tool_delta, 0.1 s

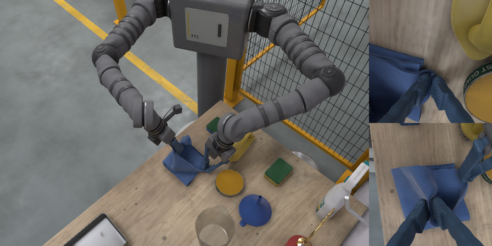R -71 981 580, 36 93 7, 69 -22 -69, 3. L 39 1065 538, -31 95 -9, 70 16 -70, 2. Camera 1086, -4 82 57, 100 5 0

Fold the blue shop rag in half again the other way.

R500500500500500500497 L497496491500500500501
